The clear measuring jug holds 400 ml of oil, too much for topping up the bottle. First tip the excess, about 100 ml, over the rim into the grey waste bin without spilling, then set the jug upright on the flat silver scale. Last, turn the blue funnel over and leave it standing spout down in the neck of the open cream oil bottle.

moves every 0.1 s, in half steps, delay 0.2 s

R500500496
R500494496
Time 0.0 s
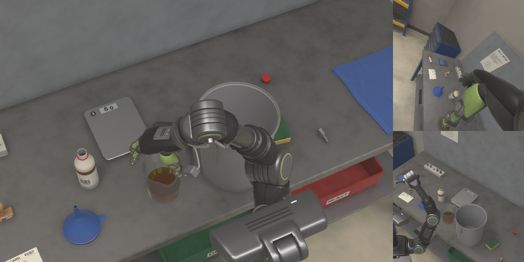C554 R482771425500600500406500533084t516498613i525600610m507602614r489602610l471598591e545789438

R498480498e500482500
R498464498e500464502
R498452496e500452498
R500444496e495450490
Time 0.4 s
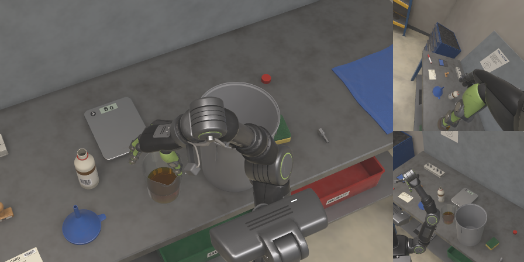C554 R482768425500600500406500534084t516498613i525600610m507602614r489602610l471598591e544788437

R500446496e497454492
R498456496e500456500
R498458498e502458502
R500460498e502458504
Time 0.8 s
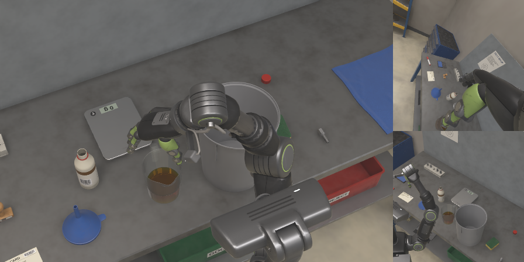C554 R482758425500600500406500533084t516498613i525600610m507602614r489602610l471598591e544778436

R500472498e505466512
hold
hold
hold
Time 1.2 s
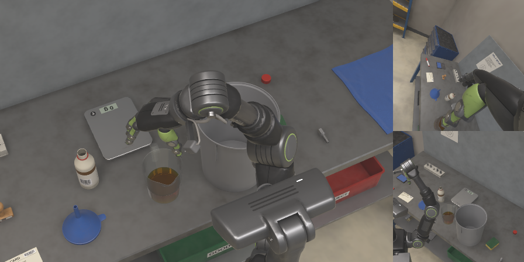C554 R482751425500600500406500533084t516498613i525600610m507602614r489602610l471598591e544770437

R498498496
hold
Rt500501500i500499500m500498500r500499501l500499501
R494504502502500502500t500507500i500494502m500493500r500493501l501495503
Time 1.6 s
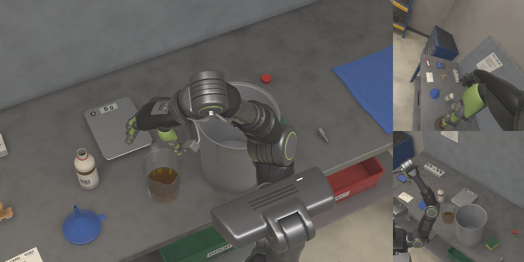C554 R482751425500600500406500534084t516498613i525600610m507602614r489602610l471598591e545769438

R487510509502500504500t500512500i500490503m500488500r500488501l501492504
R472524526503502510500t500511500m500488500r500490500l501492504
R457536541505504516500t500510500i500491502m500488500r500492499l501492503
R444550554506506523500t500510500i500490502m500495500r500493499l500495502
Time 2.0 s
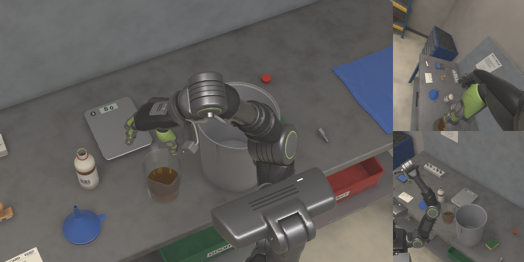C554 R480753426498600501406498534071t516506614i525593612m506593614r489592613l471592594e545770439

R435562559508508529500t500503500i500495501m500495500r500496500
R431572561512508531500t500502500i500496501m500497500r500496500e513568569
R431576559514508533500t500503500i500498500m500497500l500497501
R432576555516508533500t500507499i500497500r500499500
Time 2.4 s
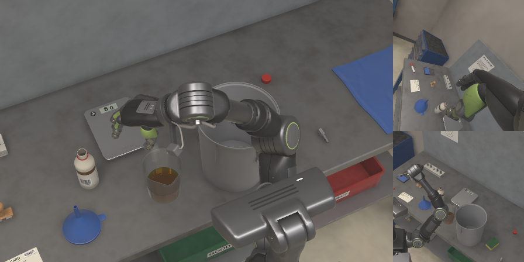C554 R468764439481598507410480538054t516515614i525584613m506585614r489584611l472586596e548778450

R434578551516506533500t500500499i500501500l501500500
R438580548516504533500t500503500i500501500m500498500l500499500
R442580546516502533500t501513498i500495500m500496499
R447580544516498531500t500500501i500499500m500499500
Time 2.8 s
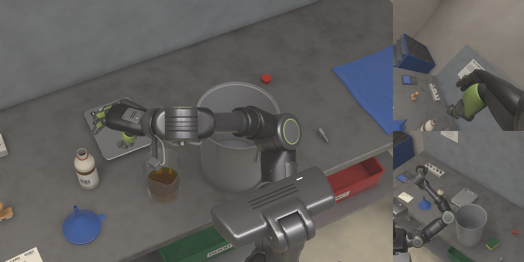C554 R453780451459590518419455538049t516518613i525583614m506583614r489583611l472584597e551792461

R451580544514496529500t500497500m500501500l500499500
R455578545514494527500l500501500
R459572543514492525500l500501500
R461572543514488521500
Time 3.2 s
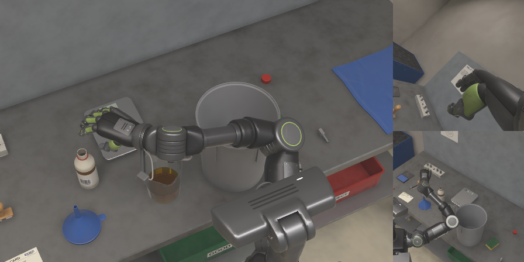C554 R442797461441576527430435531045t516520613i525582614m506581614r489583611l472582597e555805466

R463572543513486519500
R469570544513486515500
R473566542511484511500
R479560543512482507500
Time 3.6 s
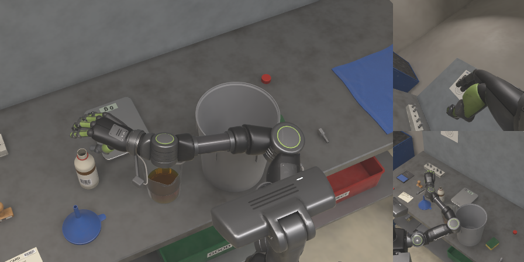C554 R433812470428564528439423519048t516518613i525582614m506582614r489583611l472584597e558814468

R481554541510482503500
R487550537510482499500
R491546533508482497500
R495544534509484493500
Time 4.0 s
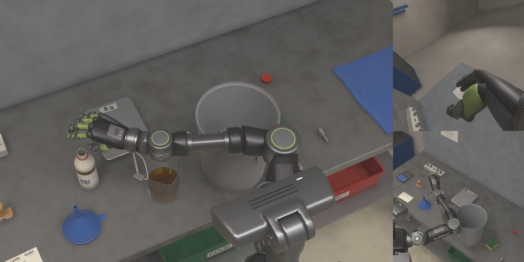C554 R429824479423560523440420505048t516518613i525582614m506582614r489583611l472584597e557817469

R499544536509484489500
R507544537509484481500
R517546541510482475500
R527542540511482467500
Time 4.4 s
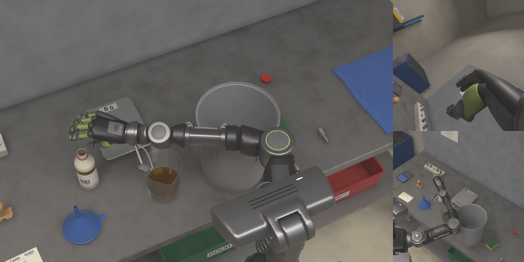C554 R428834487425564517435425493048t516518613i525582614m506582614r489583611l472584597e555821469

R535546537511484461500
R542540533511488455500
R546538528512490449500
R550534524512494447500
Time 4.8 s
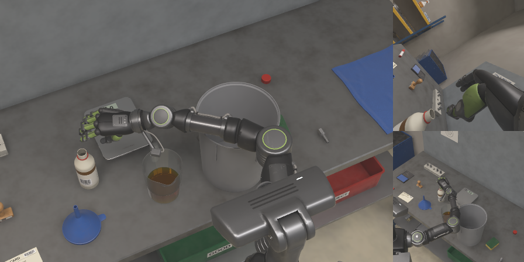C554 R434844496441579514420444479048t516518613i525582614m506582614r489583611l472584597e553819469

R554532522512496447500
R557530516514500447500e488470495
R561528515516502445500
R563528511516504447500
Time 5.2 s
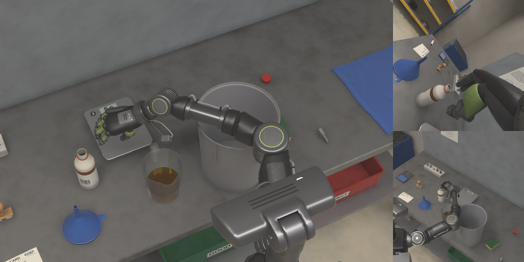C554 R446852501473594519406479472049t516518613i525582614m506582614r489583611l472584597e550815468

R567532511516506447500
R563538511514506453500
R555542512513504459500
R539536509510502471500
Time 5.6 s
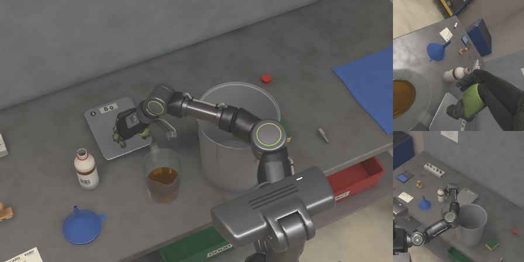C554 R460859505510595530405518475049t516518613i525582614m506582614r489583611l472584597e549810468

R524526504505502482500
R512512499
R506504498
hold
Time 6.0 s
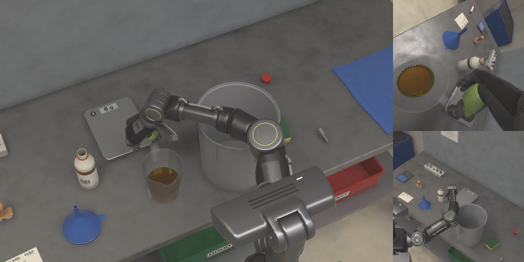C554 R468866507528590535409536479049t516518613i525582614m506582614r489583611l472584597e547808467

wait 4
R500496496
hold
hold
R500498496
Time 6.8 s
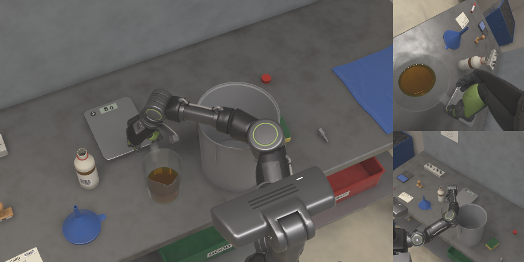C554 R468866507528590535409536479049t516518613i525582614m506582614r489583611l472584597e547809467

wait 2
R504504500
R508510505
R511520509
R511528513
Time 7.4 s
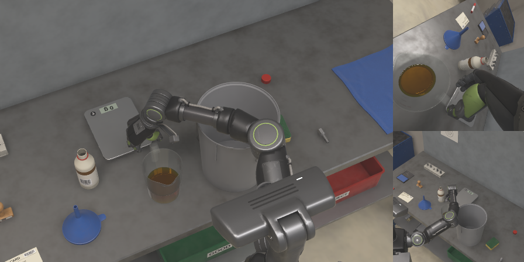C554 R469867507528590535409536479049t516518613i525582614m506582614r489583611l472584597e547809467

R513530513
R513530511
R511522509
R508516507
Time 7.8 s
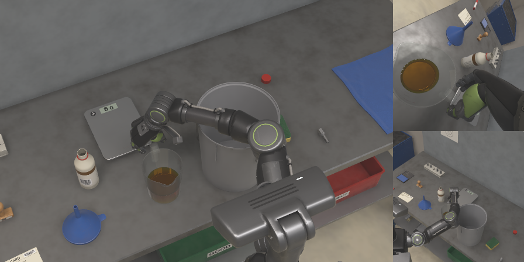C554 R471873510528590535409536479049t516518613i525582614m506582614r489583611l472584597e548810468

R504508502
R502502500
hold
hold
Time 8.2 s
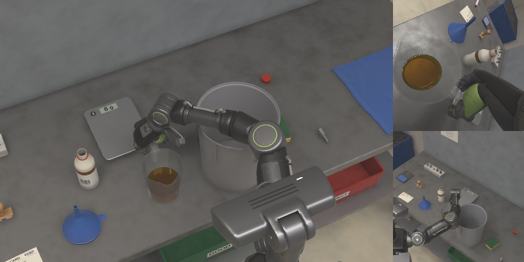C554 R472876512528590535409536479049t516518613i525582614m506582614r489583611l472584597e548812468

hold
Rt500506500i500498500m500494500r500495500l500497501
Rt500511500i500492500m500489500r500489500l501492502
Rt500512500m500488500r500488500l501491502
Rt500510500i500493500m500488500r500488500l501489502
Rt500509500i500494500m500501500r500494500l500489501
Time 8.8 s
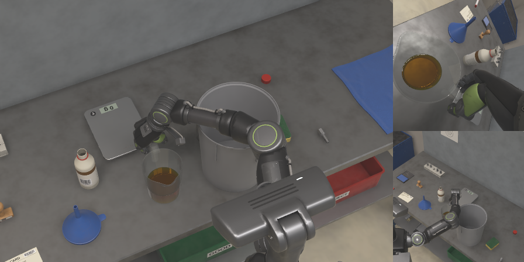C554 R472876512528590535409536479036t516524613i525578614m506575614r489576611l472579598e548812468

Rt500503500i500494500m500503500r500494500l500496500
Rt500497500i500494500l500497500
Rt500501500i500499500m500498500r500500499l500501500
Rt502515496i499499500m500493499r500501500
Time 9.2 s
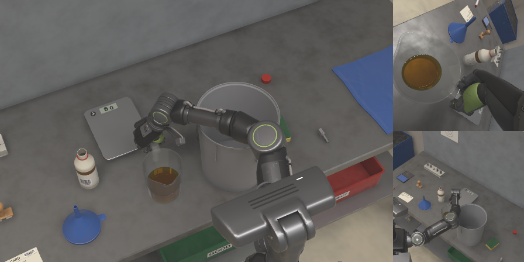C554 R473876512528590535409536479024t516532613i525571614m506573615r489567612l472569599e548812468

Rt503529488i499492498m500489497l500499500
Rt505536481i499486497m500488496r500499500
Rt505532483m499486496r500499500
Rm499484495l500499500
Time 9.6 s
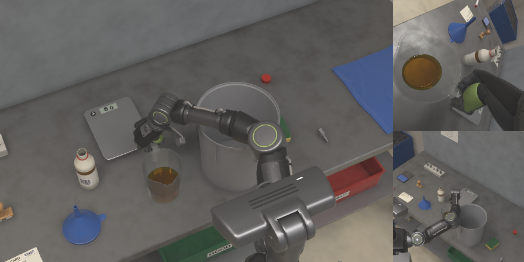C554 R473876512528590535409536479017t516536612i524566613m507572615r489567611l472569599e548812468

Rr500499500
hold
Rt506530485i499491498
hold
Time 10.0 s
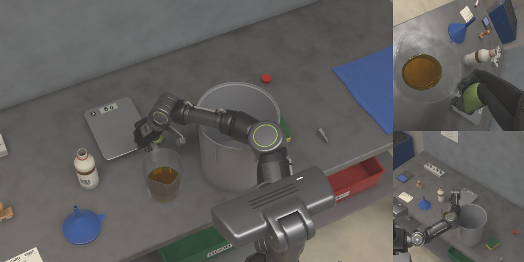C554 R473876512527590535409536479016t515536612i525565613m506572614r489566611l472567599e548812468

R500498496502502498500t506528486i499492498m500486496
R504498496502504498500t506527487i499492498
R508498497500508500500t505525488i499493498
R514498497500518500500
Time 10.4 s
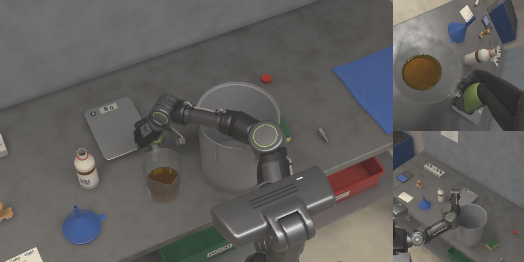C554 R473876512528589535409536480016t515536612i524565613m507572614r489565611l472567599e548812468

R520498498500526500500t505527487
R526498498500532500500t506530484i500492498m499485495
R530498496500536498500t506531483i500491498m499484495
R533500494500538498500i499489498m499483495l500499500e526518502
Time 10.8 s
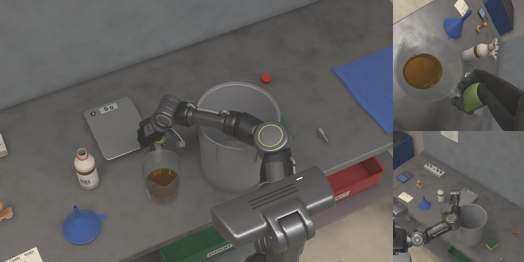C554 R476876512532590531407536492015t516537612i524565613m507572615r489565611l472567599e551812468

R533500490500538500500
R533500488500538500500
R531500486500538498500t505529485m499485495
R529500482500538498500t504528486i500489497
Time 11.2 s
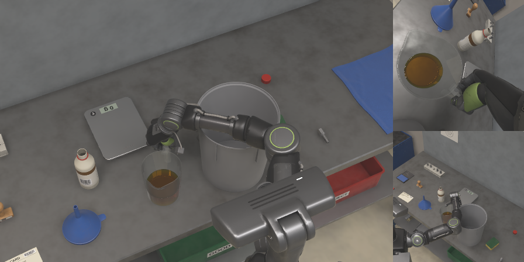C554 R483876510539590521408535518016t517537612i524566613m507571615r489565611l472567599e558816468

R528500478500538498500t504526488i500490498m499486496
R526500474498538498500t504525488i500492498m500487496
R522498472498538498500t504524489
R519498465500538500500t503524489i499492498
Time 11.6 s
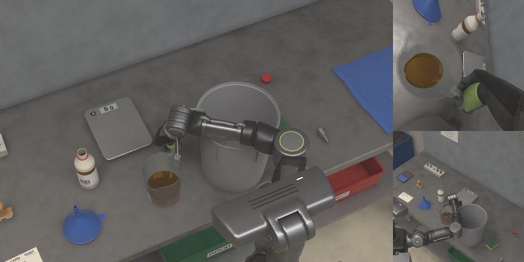C554 R489876507543590510417536542016t517536613i524566613m506571615r489565611l472566599e563820468

R515498461500538500500t503523490i499493499m500489497
R511498459500536500500t503522491i500495499
R505498458500536498500t503520492i500496499m499490497
R497498454498536498500
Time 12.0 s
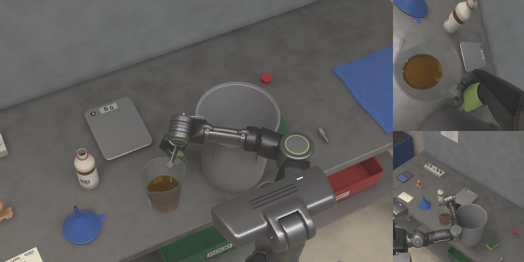C554 R493876500544590497431536563017t516535613i524566613m507571615r489565611l472566599e566824467

R490498451498534500500t503519492i500497499
R484498451500530500500
R477498454500526500500t503519493
R475498460500520500500t503520492
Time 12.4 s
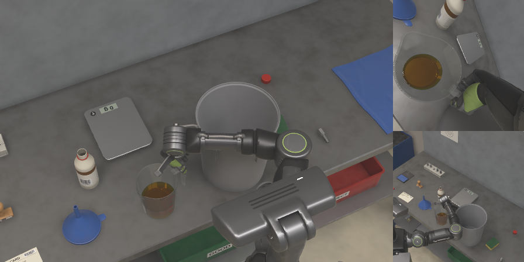C554 R492876490542590486449536578017t516535613i524566613m506570615r489565611l472566599e565822468

R474498468500516500500t504521492i500496499
R480498476498510500500
R487498485498506500500
R493498491
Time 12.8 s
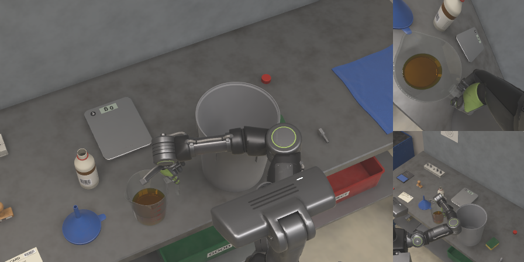C554 R487876483540589481460536585017t516535613i525566613m506570614r489565611l472566599e558815468

hold
Rt503520492i499497499m500491497
hold
hold
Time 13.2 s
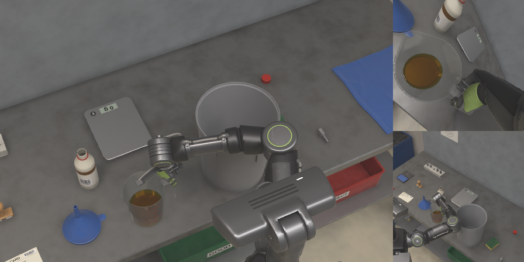C554 R486876481540589479462537585017t516535613i525566613m506570614r489565611l472566599e556813468

Rt501510497i500499500m500496499
Rt501500500i501500500m499500500
Rt500499500i501501500m500501500r500501500l500501500
Rt500498500i500502500m500501500r500502500l500502500
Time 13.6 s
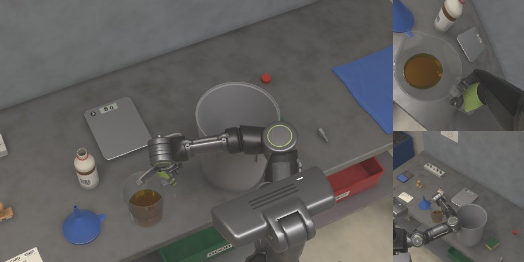C554 R486876481540589479462537585018t516534613i524566613m506570614r489565611l472566599e556813468

Rt500499500i500503501m500502500r500503500l500503500
Rt500498500i500504501m500503500r500504500l500504500
Rt500491500i500512501m500508500r500510500l500509499
Rt500488500i500513501m500510500r500511500l500510499
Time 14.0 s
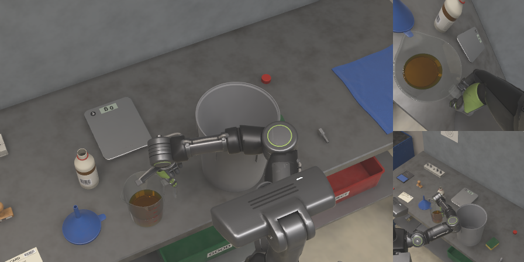C554 R486876481540589479462537585022t516531614i524567613m506572615r489567611l472569599e556813468

Rt500490500i500510500m500507500r500510500l500509499
Rm500502500l500506499
hold
hold
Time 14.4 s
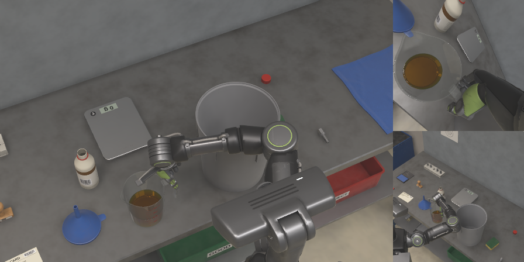C554 R486876481540589479462537585043t516521614i525579614m506581615r489579611l472579598e556813468

hold
hold
R500496498
R496490500
R490478503
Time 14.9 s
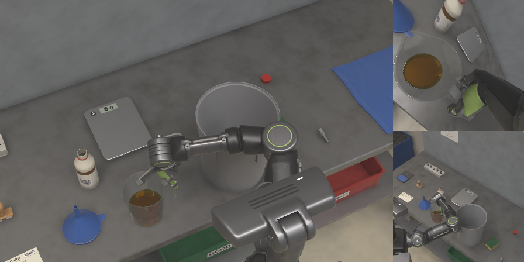C554 R486876481540589479462537585044t516520614i525580614m506580615r489580611l472581598e556813468

R482464505500500502500
R472448504497498508500
R460436501495494516500
R448432494490492525500
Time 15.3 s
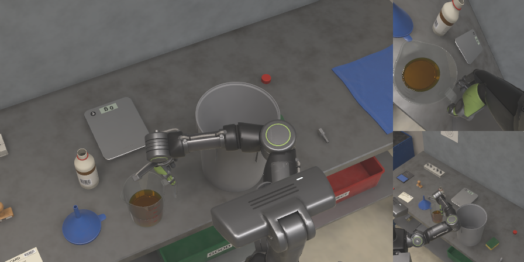C554 R483871482539590479461537585044t516520614i525580614m506580615r489580611l472581598e554811468

R441436486485490537500
R440444477480490547500
R442452474480490553500
R448462472480492555500
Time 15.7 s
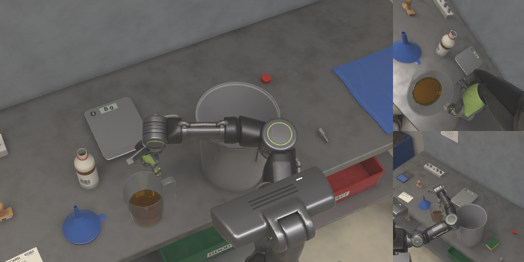C554 R471858481521594473449534579044t516520614i525580614m506580615r489580611l472581598e554808467

R452470472480494557500
R458478473480496559500
R464484473480498559500
R472492474480500557500
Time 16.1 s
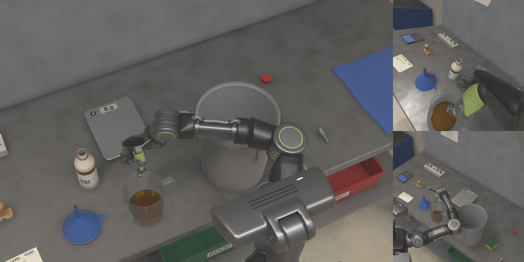C554 R460850475487591460433522571044t516520614i525580614m506580615r489580611l472581598e560814468

R480498474482504555500
R486504477482506555500
R494508477482506555500
R501512480482508553500
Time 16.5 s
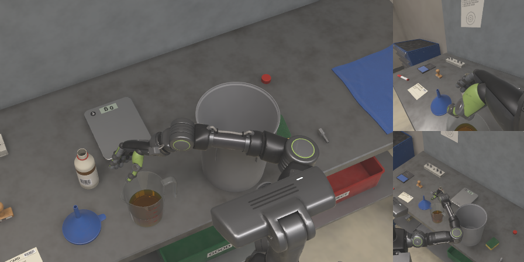C554 R453848470453572449429503570044t516520614i525580614m506580615r489580611l472581598e569826466

R507518481482510549500e542552469
R509520483483512545500e534542470
R513520485485512539500
R511516489490510531500
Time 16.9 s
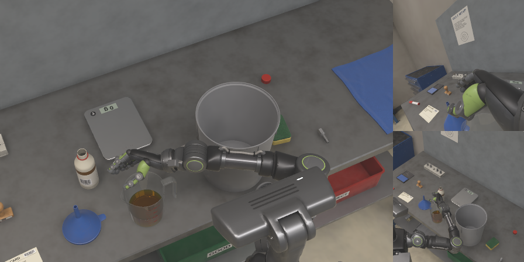C554 R453851467428544446435487575044t516520614i525580614m506580615r489580611l472581598e578839461

R509512491493506519500
R502504494495502510500
R500502496498500504500
R498500498
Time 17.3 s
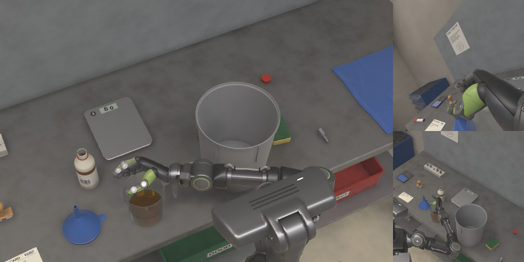C554 R455853465418525448443481580044t516520614i525580614m506580615r489580611l472581598e582846456

hold
hold
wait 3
R496498496
hold
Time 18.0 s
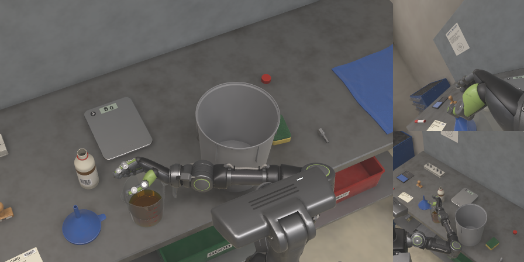C554 R455853465418524448443481580044t516520614i525580614m506580615r489580611l472581598e582843457

hold
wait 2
Rt514506500i501509499m501504500r500501500
Rt536523494i502527493m500519500r499510500l499503499
Rt546541480i503540483m500535495r498525496l495513496
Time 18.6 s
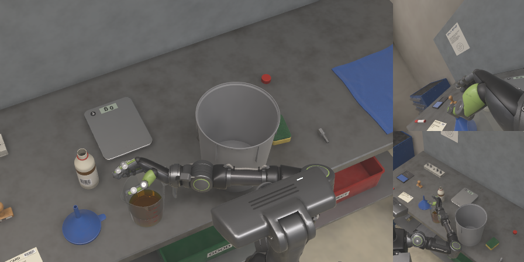C554 R454853465418524448443480580044t516520614i525580614m506580615r489580611l472581598e582844457

Rt535555466i503539478m499547484r495542484l491523488
Rt505557460m499541478r494538481l489526484
Rt489540471r495527481l491521483
Rt488519487i500505494m499508493r498510492l494512489
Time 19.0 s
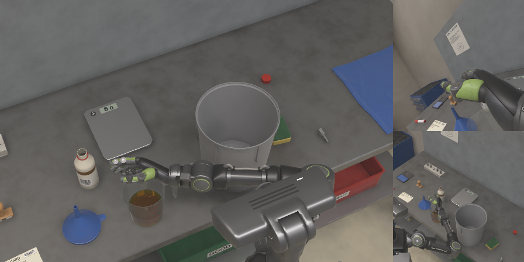C554 R454853465418524448443481580045t564554598i527617601m506613611r487604608l468591595e582844457

Ri500496502m499498502l497507493
Rt501499501i498479509m500483510r500491506l499499500
Ri498463508m500464510r502474511l502488506
Rt503496502i498462502m500456502r502459506l504471508
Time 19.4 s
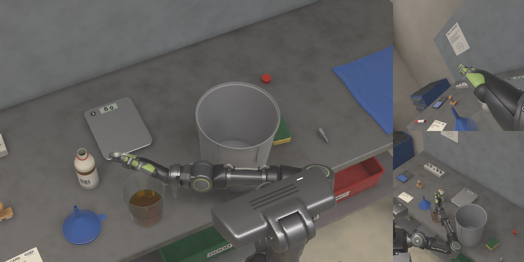C554 R454853465418524448443481580024t557592570i528628591m505636596r482629591l459610580e582844457

Rt503496503i499473495m500466495r502461497l505464500
Rt501497502r501476494l503474496
Rt502498501m500494497
Rm500498499r500497498l501496498
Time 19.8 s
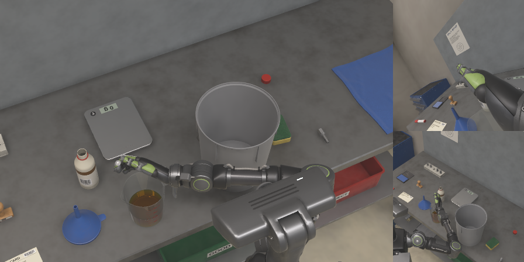C554 R454853465418524448443481580000t559589572i526586597m505591603r484590600l463583588e582844457

R498500498l501498498
R504500502498502502500m500499500
R510500507496506506500l500499499
R521502516491510509500
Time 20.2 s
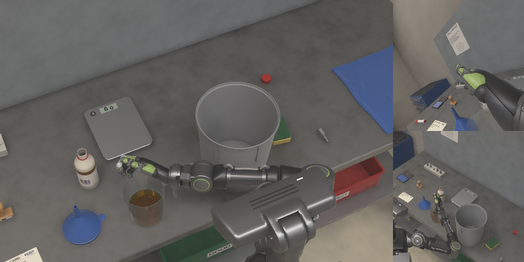C554 R454853465418524448443480580000t561587573i526582594m505586599r485580595l465571583e582844457

R532504526485514515500
R543506537481520519500
R551506542480524521500
R555506542480526521500
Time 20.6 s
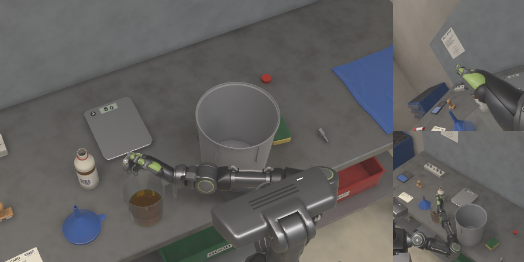C554 R459854469414515452450482585000t561587573i526582594m505585600r485580595l465570582e585844455

R557508540480528521500
R562516535481530519500
R560524529485530517500e527510462
R551540522487526513500e517494483
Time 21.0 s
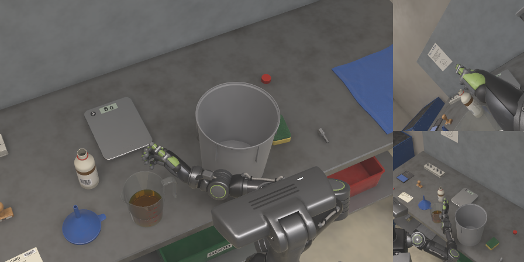C554 R470855479405496468469489594000t561587573i526582594m505585600r485580595l465570582e593848446

R537554517491518509500e504486506
R517564509496510506500e491494517
R502566500498504502500
R494562496
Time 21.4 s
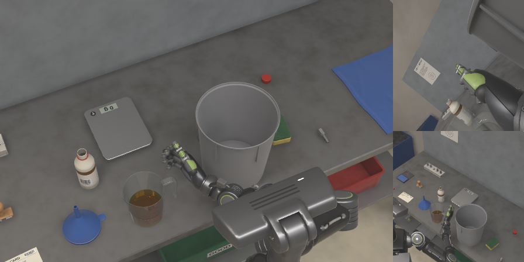C554 R481862484402484487487496599000t561587573i526582594m505585600r485580595l465570582e596849441

R494558496
R496542496
R496526498
R498510498
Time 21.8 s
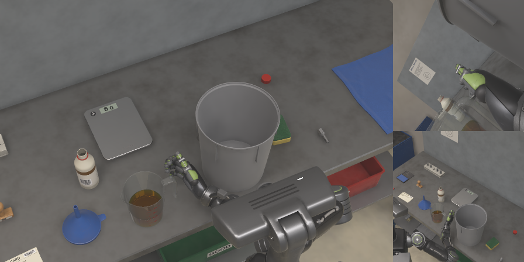C554 R481875485402483489489497599000t561587573i526582594m505585600r485580595l465570582e592850445

hold
hold
hold
hold
